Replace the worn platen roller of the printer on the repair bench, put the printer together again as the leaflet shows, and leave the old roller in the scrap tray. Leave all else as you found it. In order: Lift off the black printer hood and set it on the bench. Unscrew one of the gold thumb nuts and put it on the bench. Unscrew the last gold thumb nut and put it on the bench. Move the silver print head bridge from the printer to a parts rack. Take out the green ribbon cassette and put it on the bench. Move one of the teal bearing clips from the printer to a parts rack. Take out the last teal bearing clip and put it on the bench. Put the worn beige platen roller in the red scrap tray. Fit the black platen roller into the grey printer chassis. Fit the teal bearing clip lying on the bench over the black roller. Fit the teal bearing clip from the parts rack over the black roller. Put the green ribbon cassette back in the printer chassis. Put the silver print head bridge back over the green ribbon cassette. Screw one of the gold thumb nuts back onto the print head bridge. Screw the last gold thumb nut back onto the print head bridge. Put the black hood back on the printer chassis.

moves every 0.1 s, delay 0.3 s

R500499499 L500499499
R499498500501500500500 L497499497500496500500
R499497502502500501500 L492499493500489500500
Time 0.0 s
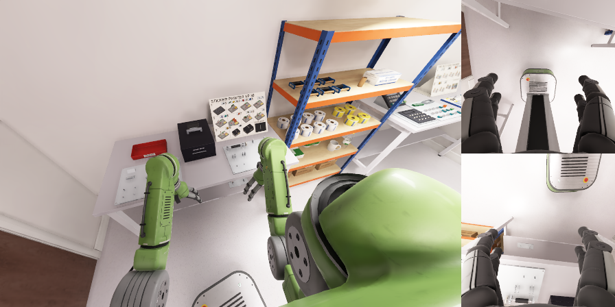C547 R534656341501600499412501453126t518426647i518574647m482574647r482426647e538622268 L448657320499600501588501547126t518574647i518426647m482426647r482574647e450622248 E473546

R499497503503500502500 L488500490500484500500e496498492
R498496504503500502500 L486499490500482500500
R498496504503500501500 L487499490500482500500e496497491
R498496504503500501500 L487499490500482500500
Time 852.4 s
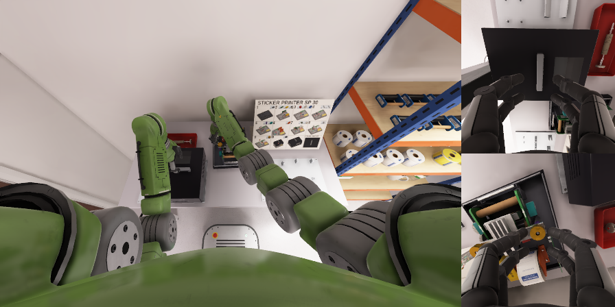C561 R485679369500600498402501520032t518476647i518524647m482524646r482477646e520616300 L436658324499600500499500600046t518531647i518469647m482469646r482531647e449619251 E500560

R498499498500480500500
R498499498500480500500
R498499498500480500500
R498499498500480501500
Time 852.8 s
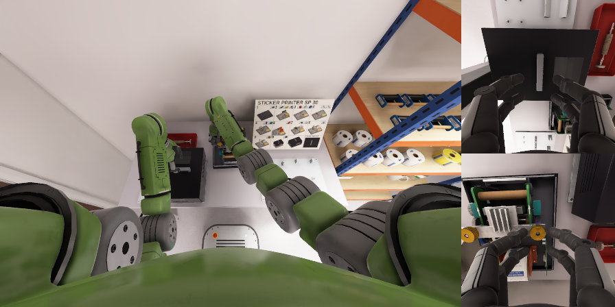C561 R483679369501600499400501491032t518476647i518524647m482524646r482477646e520615300 L436658324499600500499500600046t518531647i518469647m482469646r482531647e449619251 E500560

R498499498500480501500
R498499497500480500500
R498499497500480500500
R499499497501480500500
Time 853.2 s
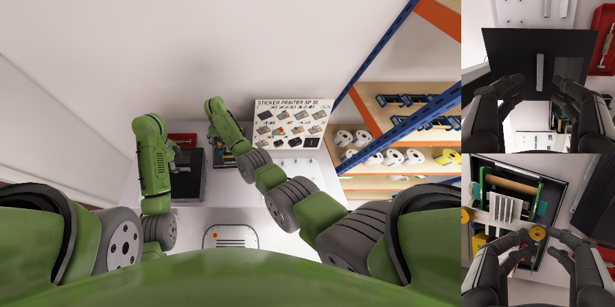C561 R482679368500600499407500463032t518476647i518524647m482524646r482477646e519614300 L436658324499600500499500600046t518531647i518469647m482469646r482531647e449619251 E500560

R499499497501480500500
R499499497500480500500
R499499497500480500500
R499499496500479500500
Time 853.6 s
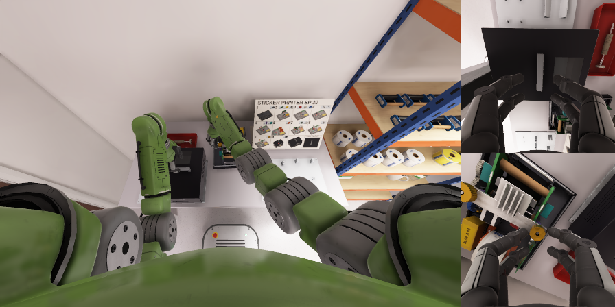C561 R481679367501600500422500438032t518476647i518524647m482524646r482477646e518614300 L436658324499600500499500600046t518531647i518469647m482469646r482531647e449619251 E500560

R499499496500479500500
R499499497500480500500
R499499497500480500500
R500499496500480500500
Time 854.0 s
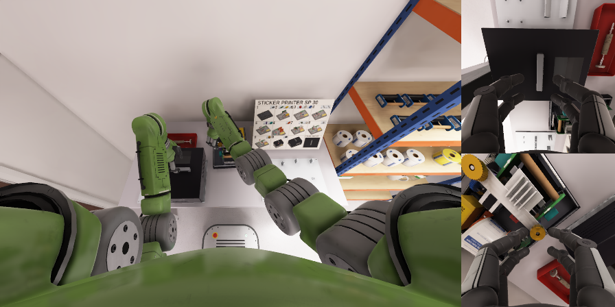C561 R480679367501600500443500418032t518476647i518524647m482524646r482477646e518614299 L436658324499600500499500600046t518531647i518469647m482469646r482531647e449619251 E500560

R500499495500480501500
R500499495500480501500
R500499496500480500500
R501499496501480500500
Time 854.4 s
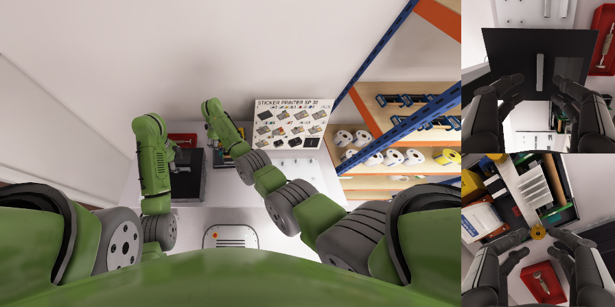C561 R479679366501600500469500405032t518476647i518524647m482524646r482477646e518614299 L436658324499600500499500600046t518531647i518469647m482469646r482531647e449619251 E500560

R501499496501480500500
R501499495500480500500
R501499496500480500500
R502499496500480500500
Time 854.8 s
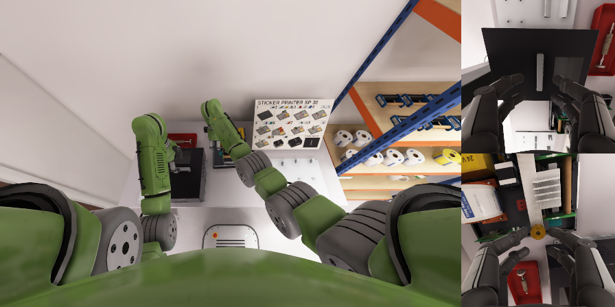C561 R479679364500600501498501400032t518476647i518524647m482524646r482477646e518614297 L436658324499600500499500600046t518531647i518469647m482469646r482531647e449619251 E500560

R502500496500480500500
R502500496500480500500
R502499496500479500500
R503499496500479500500
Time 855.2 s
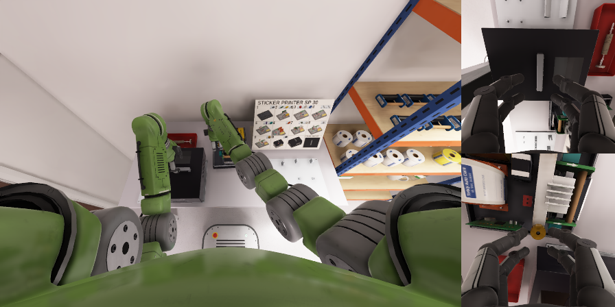C561 R479679363501600501526501404032t518476647i518524647m482524646r482477646e518615296 L436658324499600500499500600046t518531647i518469647m482469646r482531647e449619251 E500560

R503500496500480501500
R503500496500480501500
R503500496500480500500
R503499496500480500500
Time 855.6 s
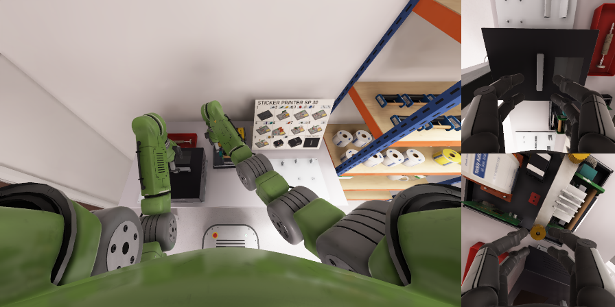C561 R480679362500600501554501416032t518476647i518524647m482524646r482477646e519615295 L436658324499600500499500600046t518531647i518469647m482469646r482531647e449619251 E500560

R503499496500480500500
R504499497501480500500
R503499497501480500500
R503499498500480500500
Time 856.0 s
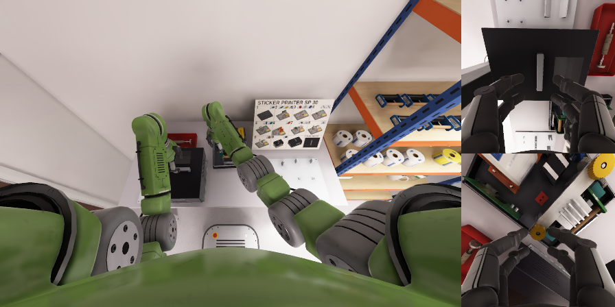C561 R481679360500600501575501434032t518476647i518524647m482524646r482477646e520616294 L436658324499600500499500600046t518531647i518469647m482469646r482531647e449619251 E500560

R504499497500480500500
R504499498500480500500
R504499498500480500500
R504499498500480500500
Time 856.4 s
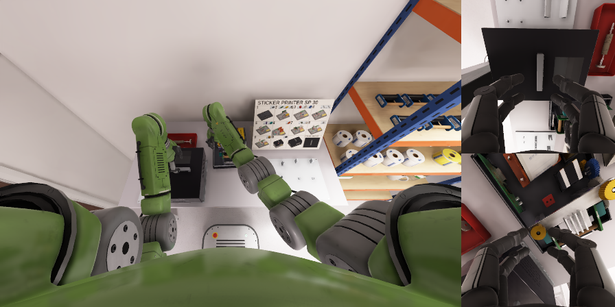C561 R482679360499600501591501459032t518476647i518524647m482524646r482477646e520616293 L436658324499600500499500600046t518531647i518469647m482469646r482531647e449619251 E500560

R505500497500480500500
R505499498500481500500
R503499499500488500500
hold
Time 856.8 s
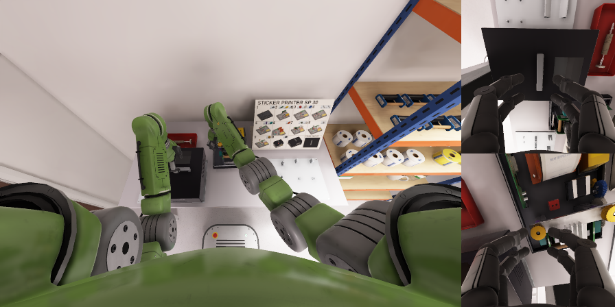C561 R483679359499600501599501487032t518476647i518524647m482524646r482477646e521616292 L436658324499600500499500600046t518531647i518469647m482469646r482531647e449619251 E500560

hold
hold
hold
R501500500501500500500
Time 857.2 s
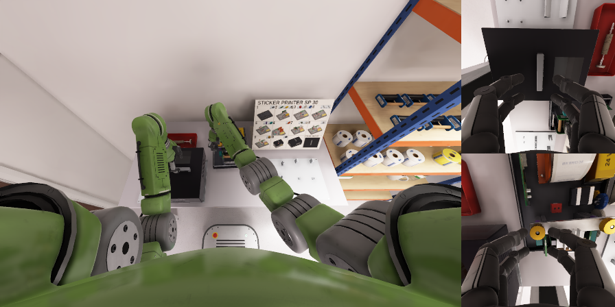C561 R484679359499600501600501501032t518476647i518524647m482524646r482477646e522616292 L436658324499600500499500600046t518531647i518469647m482469646r482531647e449619251 E500560

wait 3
Rt500505500i500494500m500496500r500504500
hold
Rt500505500i500494500m500496500r500504500
Rt500505500i500494500m500496500r500504500
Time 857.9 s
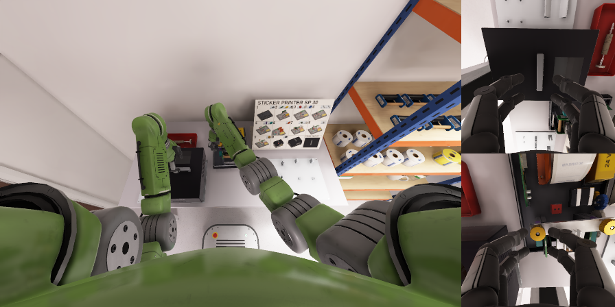C561 R484679360499600501600501501031t518476647i518524647m482523646r482477646e522616292 L436658324499600500499500600046t518531647i518469647m482469646r482531647e449619251 E500560

Rt500500499i500499499m500496500r500504500
Rt500500499i500500499m500496500r500504500
Rm500496500r500505500
Rm500496500
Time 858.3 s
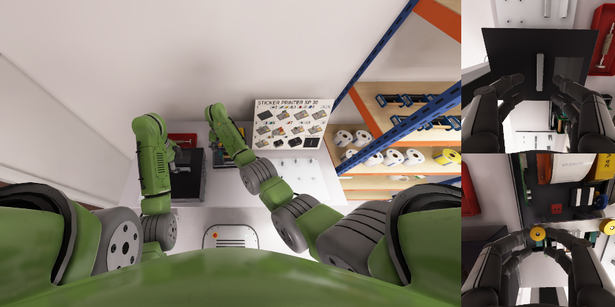C561 R484679360499600501600501501021t518481647i518519648m482518646r482482646e522616292 L436658324499600500499500600046t518531647i518469647m482469646r482531647e449619251 E500560

Rt500499500m500496500r500505500
Rm500496500r500505500
Rm500496500r500505500
Rm500496500r500505500
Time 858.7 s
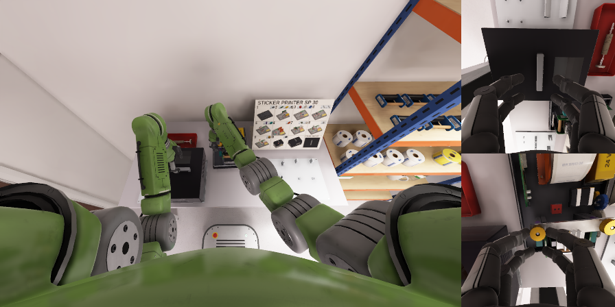C561 R484679360499600501600501501023t518480646i518520647m482514646r482487646e522616292 L436658324499600500499500600046t518531647i518469647m482469646r482531647e449619251 E500560

Rm500496500r500505500
Rm500496500r500504500
Rm500496500
Rt500503499i500495499m500496498r500504498
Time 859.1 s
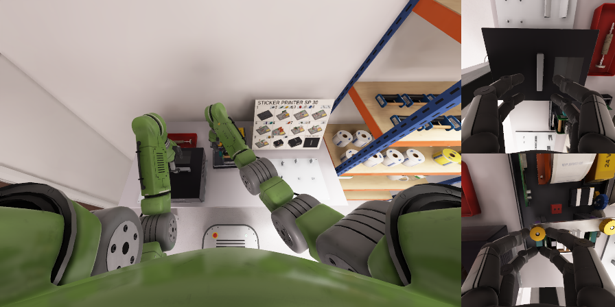C561 R484679360499600501600501501024t518479646i518520647m482509646r482492647e522616292 L436658324499600500499500600046t518531647i518469647m482469646r482531647e449619251 E500560

Rt500506498i500490497m500492496r500509495
Rt500508497i500487495m500489494r500513493
Rr500512494
Rt500508498i500488496m500489495
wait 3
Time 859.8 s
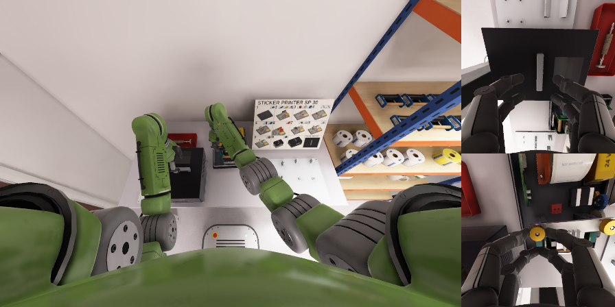C561 R484679360499600501600501501020t519482646i518518646m482507646r482495646e522616292 L436658324499600500499500600046t518531647i518469647m482469646r482531647e449619251 E500560

hold
R500499499500504500500
R499499499500511500500
R498498499500517500500
R498498499500520500500
R498498499500520501500
R498499499500519501500
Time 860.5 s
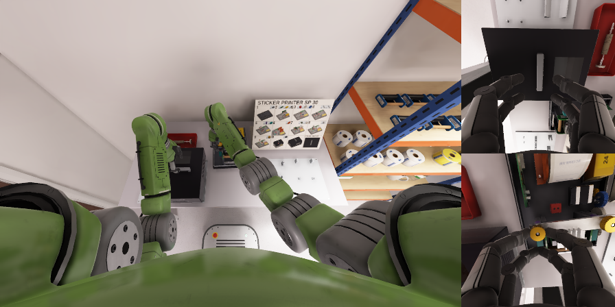C561 R484679360499600501600501494020t518482646i518518646m482507646r482495646e521616292 L436658324499600500499500600046t518531647i518469647m482469646r482531647e449619251 E500560

R498499499500519500500
R498498500500520500500
R498498500500520500500
R498499501500519500500
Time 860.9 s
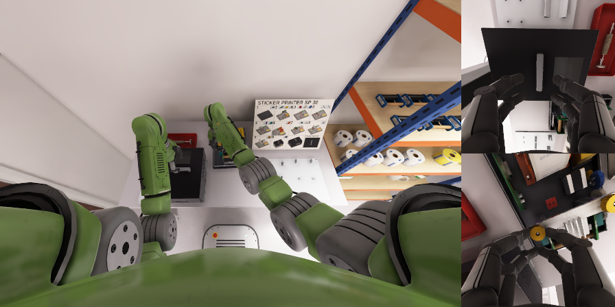C561 R482679360499600501594501467020t518482646i518518646m482507646r482495646e521617292 L436658324499600500499500600046t518531647i518469647m482469646r482531647e449619251 E500560

R498499501501519500500
R498499501501520500500
R498499501500520500500
R498499501500519500500
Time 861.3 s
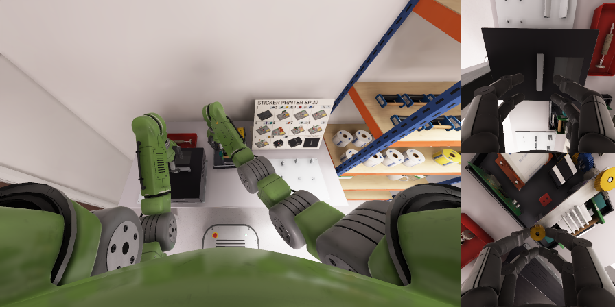C561 R481679360500600501581501442020t518482646i518518646m482507646r482495646e520616293 L436658324499600500499500600046t518531647i518469647m482469646r482531647e449619251 E500560

R499499501500519500500
R499499502500519500500
R500499502500520500500
R500499502500520500500
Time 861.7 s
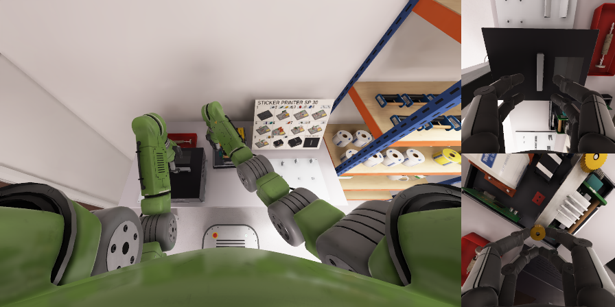C561 R480679361500600501562501421019t518482646i518518646m482507646r482495646e519616294 L436658324499600500499500600046t518531647i518469647m482469646r482531647e449619251 E500560

R500499502500519500500
R500499502500519500500
R500499502501520500500
R500499502501520500500
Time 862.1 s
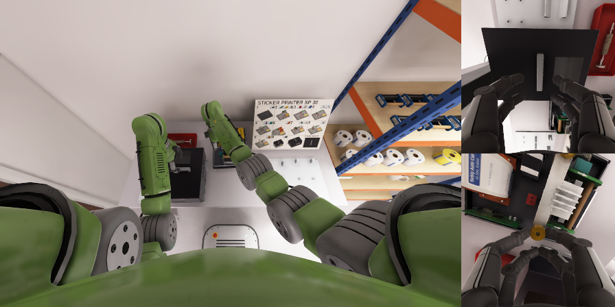C561 R479679362501600501537501407019t518482646i518518646m482507646r482495646e519615296 L436658324499600500499500600046t518531647i518469647m482469646r482531647e449619251 E500560

R501499502500519500500
R501498502500519501500
R501498502500520501500
R502499502500520500500
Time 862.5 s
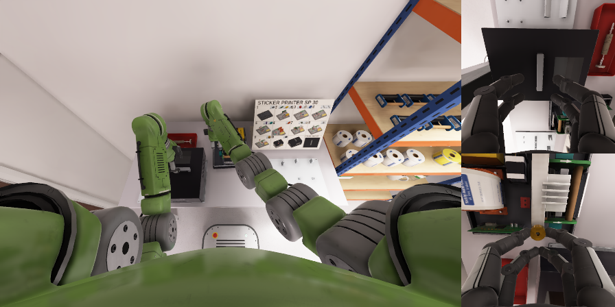C561 R479679364501600501510501401019t518482646i518518646m482507646r482495646e518615296 L436658324499600500499500600046t518531647i518469647m482469646r482531647e449619251 E500560

R502499502500519500500
R502499502500519500500
R502499502500519500500
R502498502500520500500
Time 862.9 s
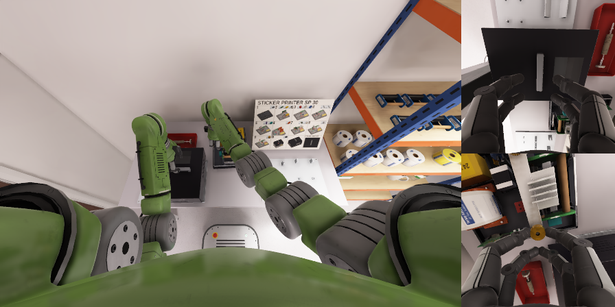C561 R479679365501600501482501402019t518482646i518518646m482507646r482495646e518615297 L436658324499600500499500600046t518531647i518469647m482469646r482531647e449619251 E500560

R503498502500520500500
R503499502500519500500
R503498502500519500500
R503498502501519500500
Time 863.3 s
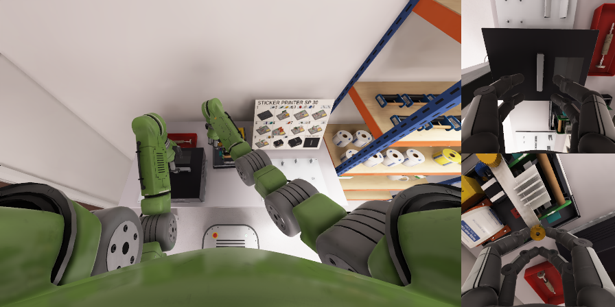C561 R480679366501600500456501410019t518482646i518518646m482507646r482495646e518614299 L436658324499600500499500600046t518531647i518469647m482469646r482531647e449619251 E500560

R503498501501519500500
R503499501500519500500
R504499501500520500500
R504499501500520500500
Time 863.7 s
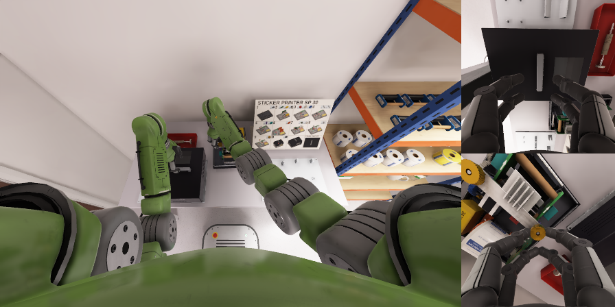C561 R480679367501600500433501426020t518482646i518518647m482507646r482495646e518614299 L436658324499600500499500600046t518531647i518469647m482469646r482531647e449619251 E500560

R504499500500519500500
R504499500500519500500
R504499500500520500500
R504498500500520500500
